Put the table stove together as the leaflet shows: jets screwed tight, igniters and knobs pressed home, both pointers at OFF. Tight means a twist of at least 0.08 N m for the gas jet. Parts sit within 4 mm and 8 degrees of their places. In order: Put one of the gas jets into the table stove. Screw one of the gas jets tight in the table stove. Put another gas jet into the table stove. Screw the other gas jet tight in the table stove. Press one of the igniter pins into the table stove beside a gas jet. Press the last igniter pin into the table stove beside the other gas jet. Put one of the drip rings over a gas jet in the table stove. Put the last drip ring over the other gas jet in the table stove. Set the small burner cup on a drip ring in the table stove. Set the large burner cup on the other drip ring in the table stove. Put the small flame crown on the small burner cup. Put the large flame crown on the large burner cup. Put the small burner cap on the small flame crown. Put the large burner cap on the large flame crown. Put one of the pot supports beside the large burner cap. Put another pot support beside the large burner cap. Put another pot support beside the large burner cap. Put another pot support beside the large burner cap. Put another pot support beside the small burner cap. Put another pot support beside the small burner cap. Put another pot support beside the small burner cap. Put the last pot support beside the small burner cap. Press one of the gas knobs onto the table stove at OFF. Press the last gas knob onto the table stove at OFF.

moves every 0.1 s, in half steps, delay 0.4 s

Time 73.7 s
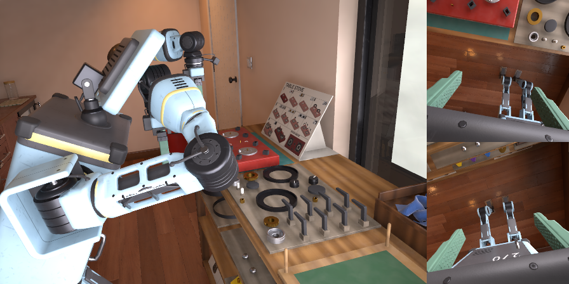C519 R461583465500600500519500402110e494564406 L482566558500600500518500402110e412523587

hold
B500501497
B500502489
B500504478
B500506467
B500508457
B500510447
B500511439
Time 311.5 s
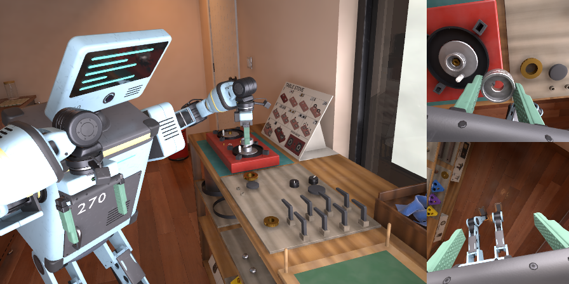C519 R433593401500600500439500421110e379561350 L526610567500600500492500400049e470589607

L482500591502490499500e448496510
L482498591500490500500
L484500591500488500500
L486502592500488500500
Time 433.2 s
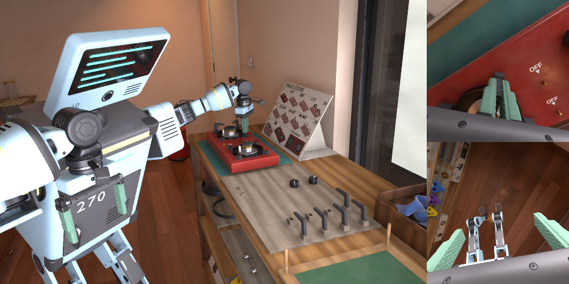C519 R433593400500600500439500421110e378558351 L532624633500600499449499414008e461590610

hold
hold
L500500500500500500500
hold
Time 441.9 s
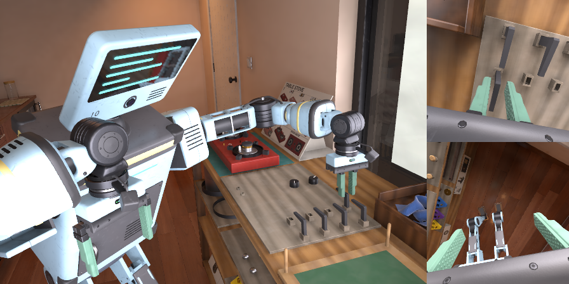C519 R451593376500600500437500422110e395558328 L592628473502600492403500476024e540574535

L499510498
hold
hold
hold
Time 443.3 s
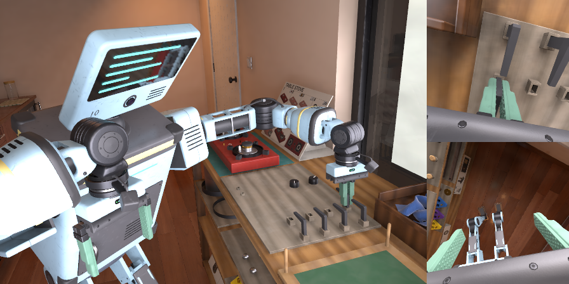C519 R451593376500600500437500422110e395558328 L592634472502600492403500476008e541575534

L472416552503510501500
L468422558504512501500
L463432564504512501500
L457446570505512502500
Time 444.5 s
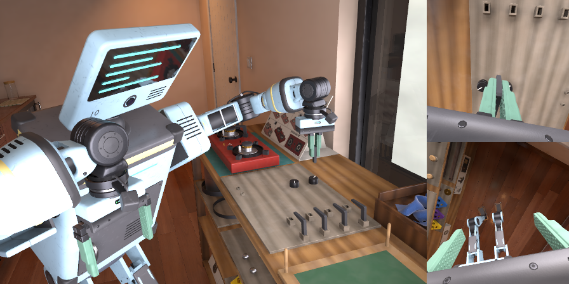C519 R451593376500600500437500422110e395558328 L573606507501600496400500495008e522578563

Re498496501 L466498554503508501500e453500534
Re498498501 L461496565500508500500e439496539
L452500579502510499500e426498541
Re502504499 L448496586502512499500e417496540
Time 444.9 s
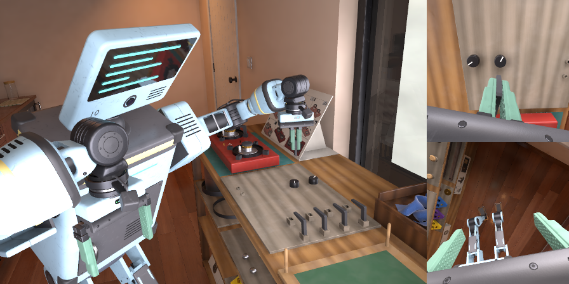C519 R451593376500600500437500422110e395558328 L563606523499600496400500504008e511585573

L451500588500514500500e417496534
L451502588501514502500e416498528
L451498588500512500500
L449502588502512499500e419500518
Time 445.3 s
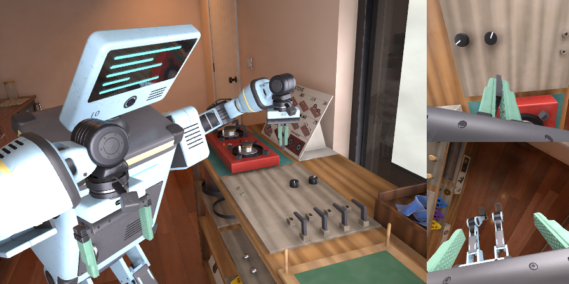C519 R451593376500600500437500423110e394557328 L555605536500600497400500510008e500585579

L451502588502512499500e418494514
L449502588503512501500
L447502591501512502500e427498505
L446498592500512500500
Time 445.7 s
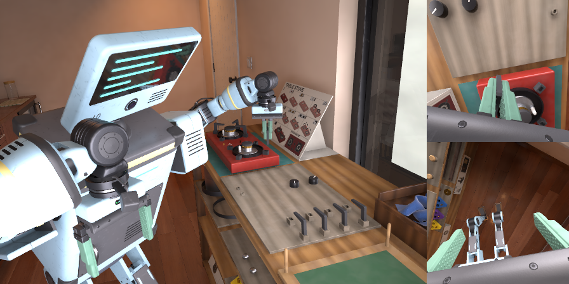C519 R451593376500600500437500423110e395558328 L543605557499600497402500521008e478585586

L446498592502512499500e432494499
L449498588502512499500
L450498586502514499500
L450500586502514499500
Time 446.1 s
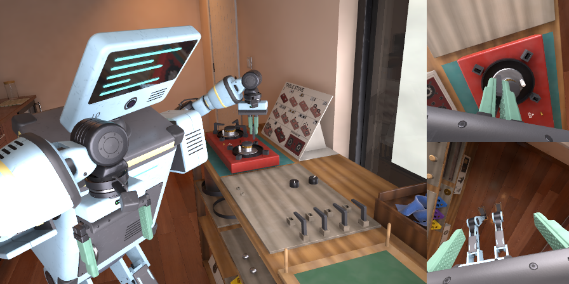C519 R451593376500600500437500423110e395558328 L532606577499600498404499530008e462584588

L447502585502512499500
L447500585503512501500
L448498586503512501500
L450502586502512499500
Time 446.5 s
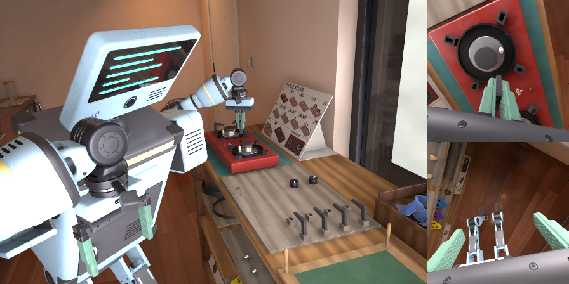C519 R451593376500600500437500422110e395558328 L521605596500600499408500539008e451584587

L450508586502512499500
L461528565502510499500
L480550535
L496552512
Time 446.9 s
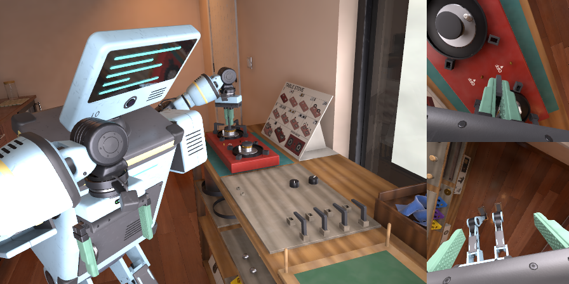C519 R451593376500600500437500422110e395558328 L510606614499600499412500547008e445582586

L499536503
L500518500
hold
L502502499
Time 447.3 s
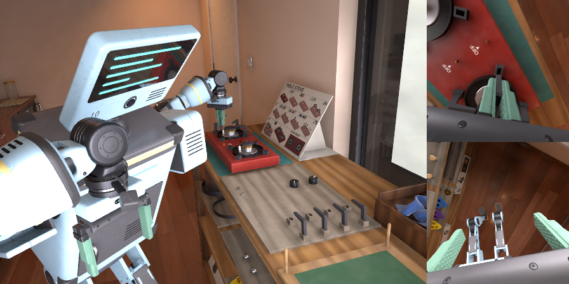C519 R451593376500600500437500422110e395558328 L503613626500600500414500552008e442585585

hold
hold
L500500500
L500504500
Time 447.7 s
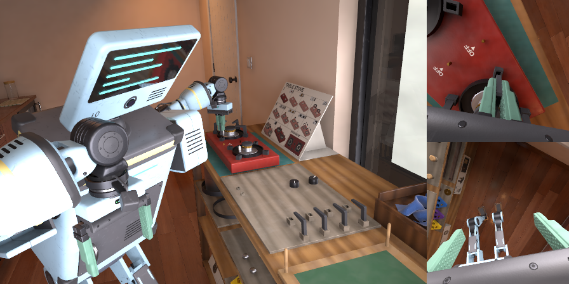C519 R451593376500600500437500423110e395558328 L503617626500600500414500552008e442587585

L500506500
L501508502
L501508502
L501506502
L500506500
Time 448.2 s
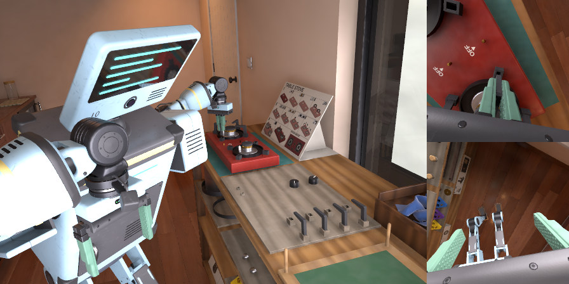C519 R451593376500600500437500422110e395558328 L503617626500600500414500552008e442587585

L498508501
L498508501
L500508500
L500508500
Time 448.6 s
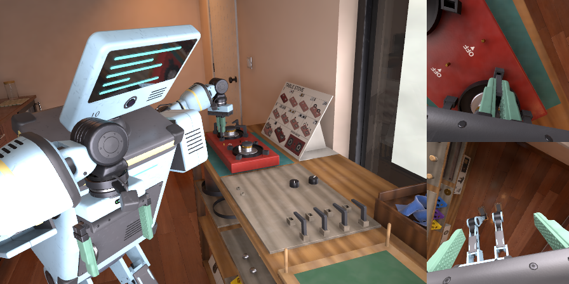C519 R451593376500600500437500422110e395558328 L503619626500600500414500552008e442588585

L500498500
hold
hold
L500500500
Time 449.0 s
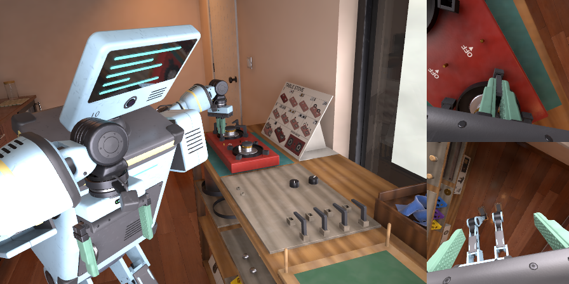C519 R451593376500600500437500422110e395558328 L503621626500600500414500552008e442589585

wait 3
L500504500
L502508499
L502508499
L500508500
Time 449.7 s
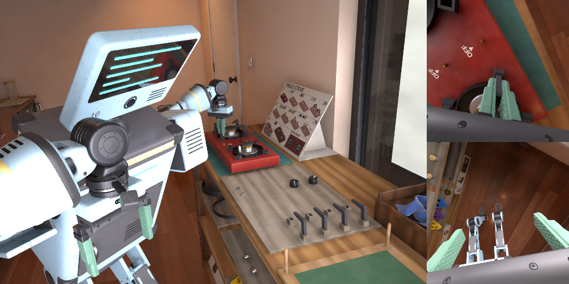C519 R451593376500600500437500422110e395558328 L503620626500600500414500552008e442588585

L500508500
L500508500
L500506500
L502506499
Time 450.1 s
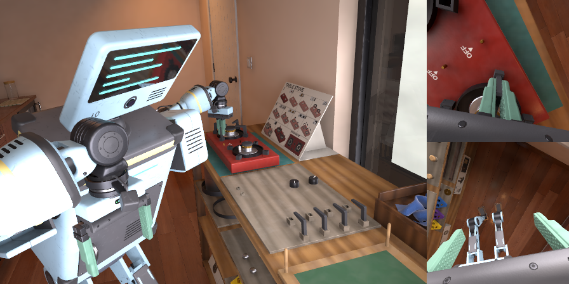C519 R451593376500600500437500422110e395558328 L503622626500600500414500552008e442589585

L502508499
L500508500
hold
L500500500
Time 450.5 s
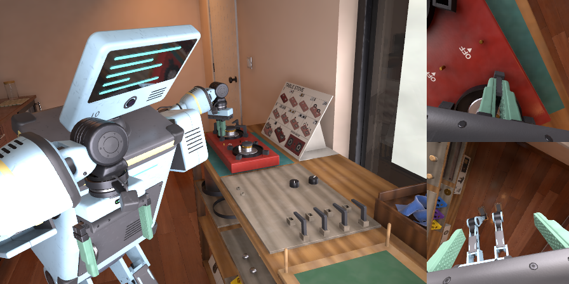C519 R451593376500600500437500422110e395558328 L503623626500600500414500552008e441590585

hold
hold
hold
hold
hold
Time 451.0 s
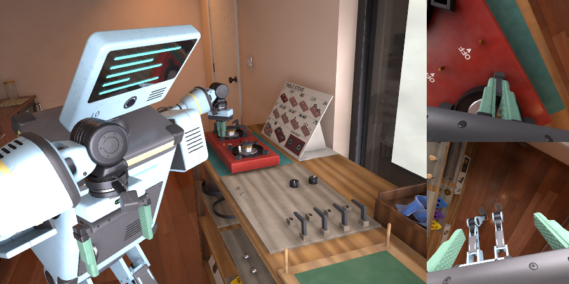C519 R451593376500600500437500422110e395558328 L503624626500600500414500552008e441590585

L502500499500500500516
hold
hold
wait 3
L500480500
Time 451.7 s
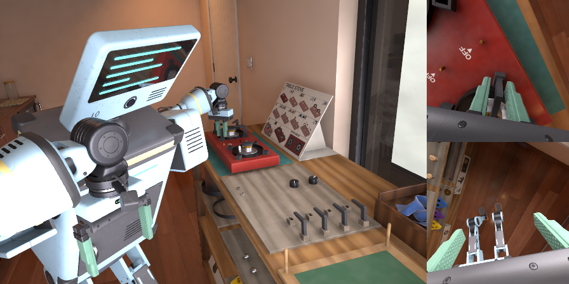C519 R451593376500600500437500422110e395558328 L503624626500600500414500552024e441590585

L499456498
L504432486
L509422471500498500500
L515436441500492500500
L520458414498490501500
L523478403498488501500
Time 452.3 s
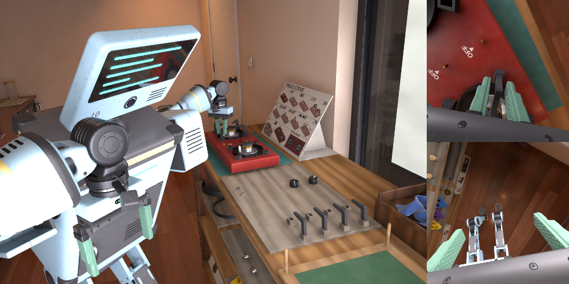C519 R451593376500600500437500422110e395558328 L503619626500600500414500552024e442588585

L526492401498488501500e497500499
L526500401498488501500
L526502400498488501500
L528504399498486501500
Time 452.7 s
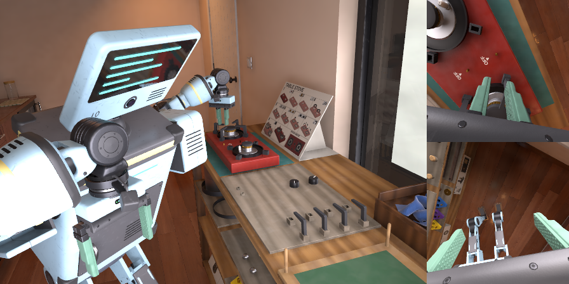C519 R451593376500600500437500422110e395558328 L507605612500600500412500547024e442583585

L530506398496486501500
L530506400496488499500
L528504401497488499500
L526504401498488501500
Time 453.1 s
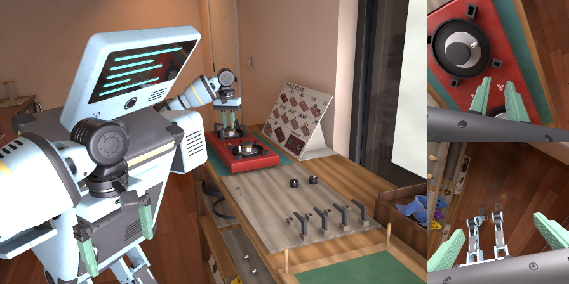C519 R451593376500600500437500423110e395558328 L512605590499600500408499539024e443584585

L526504401496488501500
L528504401496488499500
L530506400497488499500
L528506399498488501500e584500502
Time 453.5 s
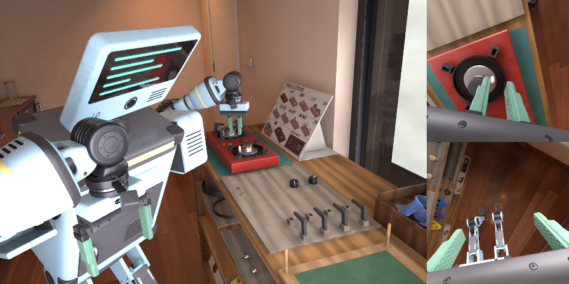C519 R451593376500600500437500422110e395558328 L518606569499600499405499530024e451582587

L528504399498488501500e601518496
L528502401498488501500e605518490
L526504401496488501500e607514479
L525500404497486499500e605510473
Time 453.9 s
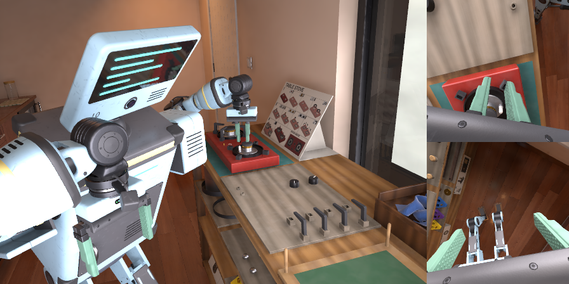C519 R451593376500600500437500422110e395558328 L523607551499600498403500522024e461580588

L523502405497486499500e604510465
L525500402497488499500
L526502400498488501500e603492449
L526500400498488501500
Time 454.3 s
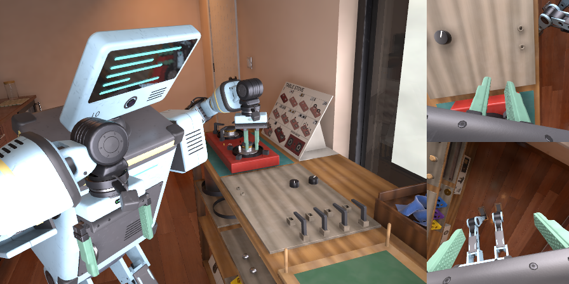C519 R451593376500600500437500422110e395559328 L529608527499600497401499512024e489584584

L524502400498488501500
L521502399498488501500
L523504398497488499500e574474427
L528502399497488499500
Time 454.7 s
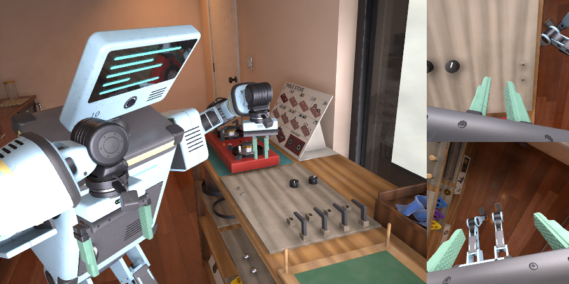C519 R451593376500600500437500422110e395559328 L535608506500600496400500503024e511582572

Re498498501 L530502400497488499500e559466422
L530504400498488501500
L531498402497488499500e543462419
L530500405497488499500
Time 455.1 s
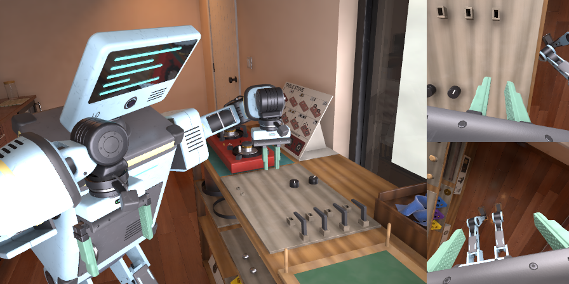C519 R451592376500600500437500422110e395557328 L540608484500600495400500494024e528577556

L528504407497488499500
L525520410497488499500
L523536422497490499500
L514554450497494499500e516518460
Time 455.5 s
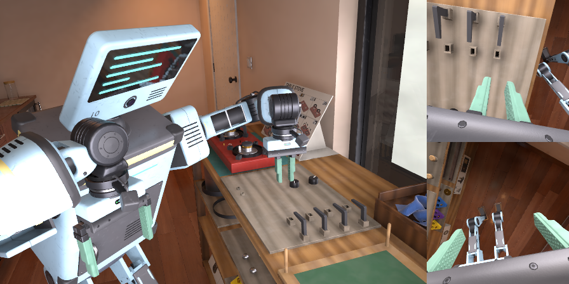C519 R451593376500600500437500422110e395558328 L546608462500600494401499485024e538569538

L507564478
Re500502500 L502552495497500499500e501508502
L500534500
L500514500
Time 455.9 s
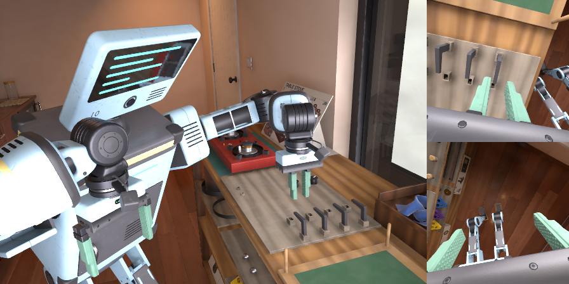C519 R451593376500600500437500423110e394558328 L551614444501600493403500477024e543569524

hold
hold
hold
L500504500
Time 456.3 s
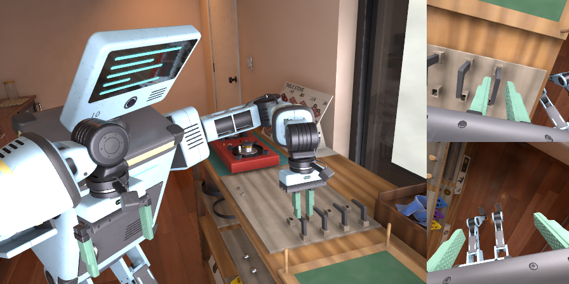C519 R451593376500600500437500422110e394558328 L551624443502600492403500476024e543570524

L500512500
L500520500
L502526499
L501530497e501500497
L501532497e501492496
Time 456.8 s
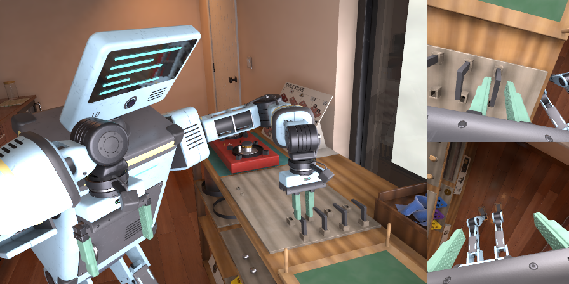C519 R451593376500600500437500422110e394558328 L552624443502600492403500477024e543570524

L499526498
L499522498
L499516498
L500508500
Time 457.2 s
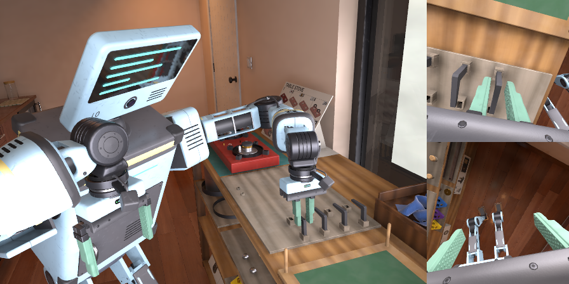C519 R451593376500600500437500422110e394557328 L552630443502600492403500477024e543570523

L500504500
hold
hold
hold
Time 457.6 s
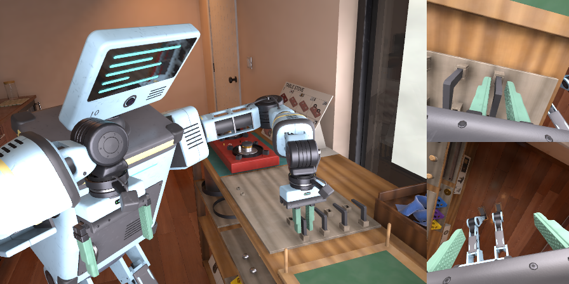C519 R451593376500600500437500422110e394557328 L552634442502600492403500477024e544571523

L500498500
L499496498500500500476
hold
hold
hold
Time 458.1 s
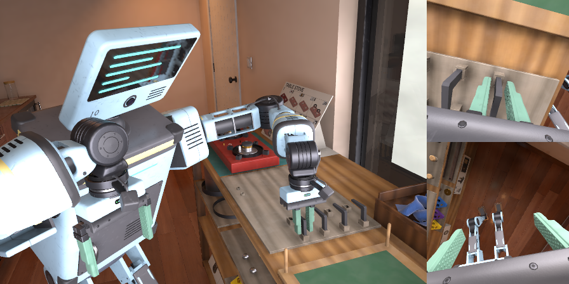C519 R451593376500600500437500422110e394557328 L552635442502600492403500477024e544571523

hold
hold
L501482502
L499458504500498500500
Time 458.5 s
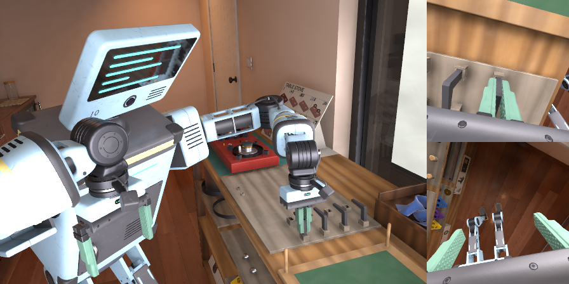C519 R451593376500600500437500422110e394557328 L552634442502600492403500477008e544571522

L499434520500490500500
L494420538503480501500
L493418551503472503500
L492424560505468502500e482486545
L493436568505464502500
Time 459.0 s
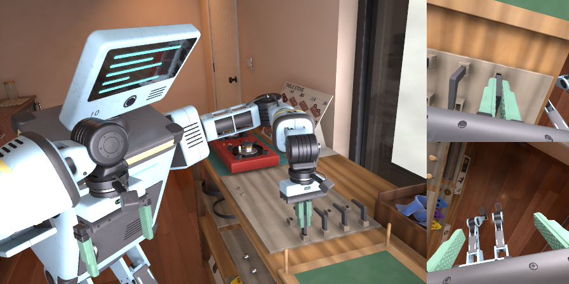C519 R451593376500600500437500422110e394557328 L552626444502600492404500474008e543568525

L493448577505462502500
L495466582503462501500
L493486587503462501500
L494496591501462502500
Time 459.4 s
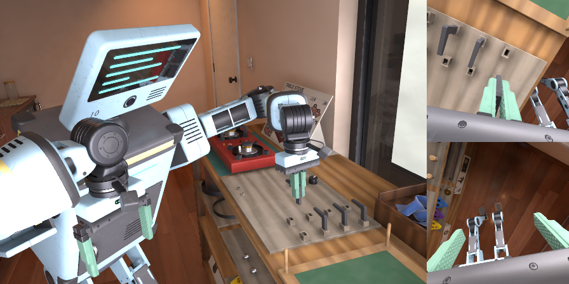C519 R451593376500600500437500422110e394558328 L550610456502600495412500452008e539564535

L495498593501462502500
L494500591503462501500
L492500590503462501500
L494500589503462501500
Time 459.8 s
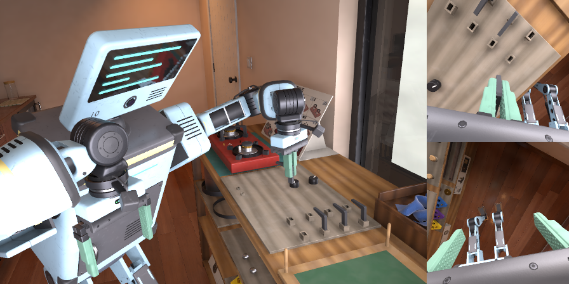C519 R451593376500600500437500422110e394558328 L549606475503600497429499430008e532568550

L496500591501464502500
L495500582500468500500
L494500572502470499500
Re500502500 L496500565503472501500e460520531
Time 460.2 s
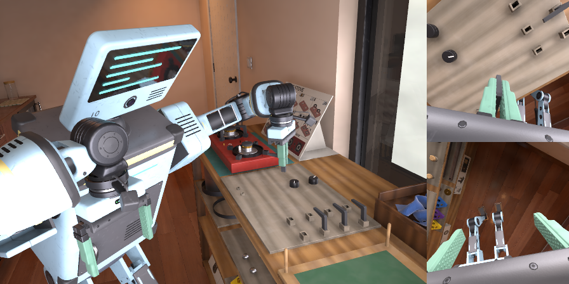C519 R451593376500600500437500422110e394558328 L547606492502600498449499414008e525575560

L496500561501474502500e456504533
Re500500500 L497498563501474502500e450496533
L498496565500474500500e450496533
Re500502500 L497500575502470499500e442496533
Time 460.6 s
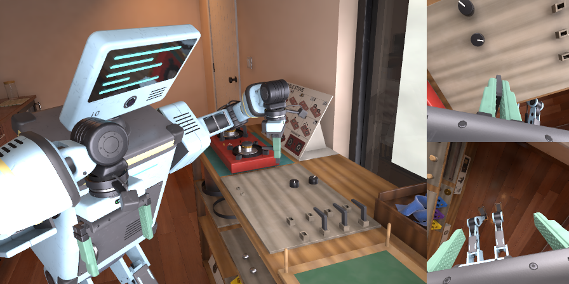C519 R451593376500600500437500422110e394558328 L546606510503600499472499404008e513586571

L495500587500466500500e433496532
L491500593501464502500e430498531
L491498593500462500500
L491500593501462502500e437496520
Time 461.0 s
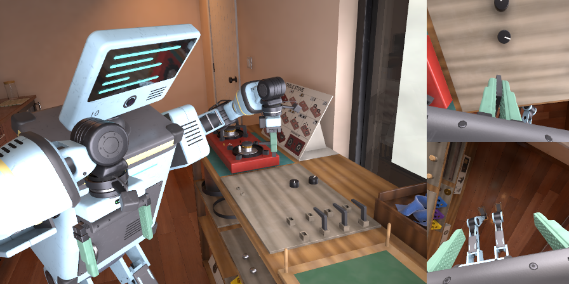C519 R451593376500600500437500422110e394558328 L546605525502600499493499400008e501586578

L491500593501462502500
L491498593502462499500e445494513
L493496594500462500500
L495500593501462502500e458492508
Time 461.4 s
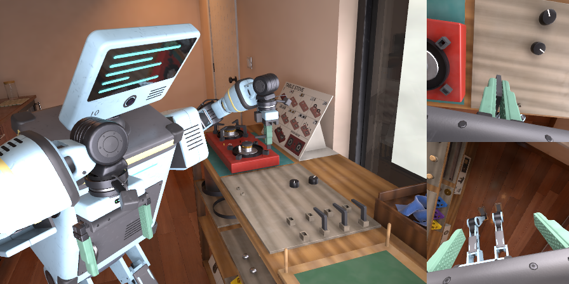C519 R451593376500600500437500422110e394558328 L544606545501600499521499402008e487585584

L494500589501464502500
L494498589502462499500
L492496592502462499500
L492498592500462500500e480488503
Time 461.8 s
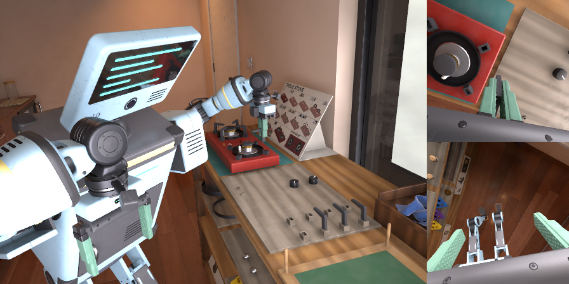C519 R451593376500600500437500422110e394558328 L542605565501600500547499412008e476584587

L492502592500462500500
L494506589500464500500
L495516580500468500500
L498538554503478501500
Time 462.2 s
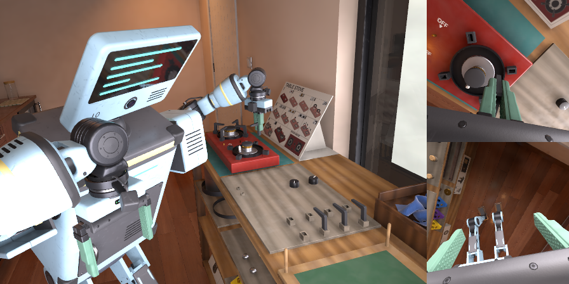C519 R451593376500600500437500422110e394558328 L541605584500600500570499429008e471583587

L499556526503488501500
L499550504
L499532498
L501514497
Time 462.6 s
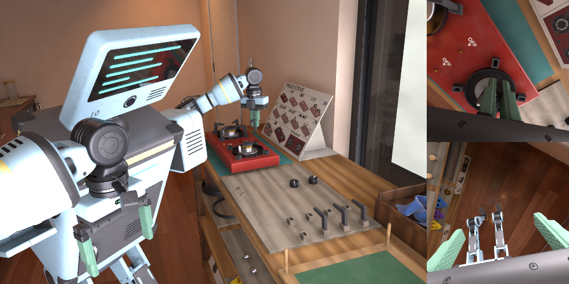C519 R451593376500600500437500422110e394557328 L539609601500600500585500447008e469583588

hold
hold
hold
L499502498
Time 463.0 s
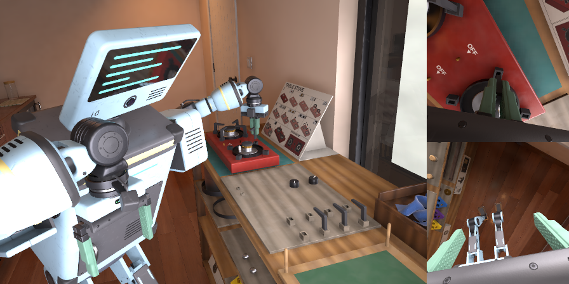C519 R451593376500600500437500423110e394557328 L539617602500600500586500448008e468585588

L499504498
L499506498
L499506496
L497506497
L497506499
L500506500
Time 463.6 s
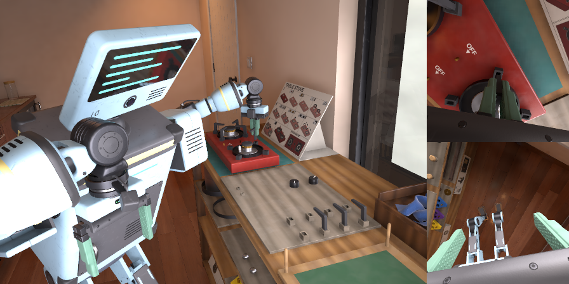C519 R451593376500600500437500422110e394557328 L539617601500600500585500448008e468586588

L501508502
L501508502
L500506500
L500506500
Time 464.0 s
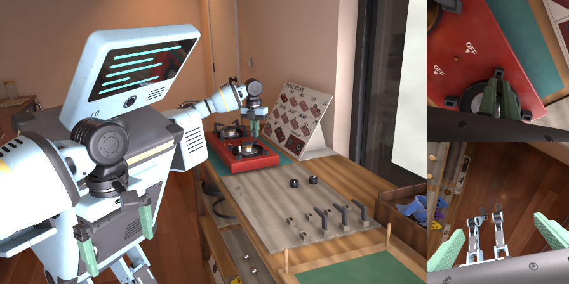C519 R451593376500600500437500422110e394557328 L539619601500600500586500448008e467587588

L500506500
L499508498
L499508498
L499506498
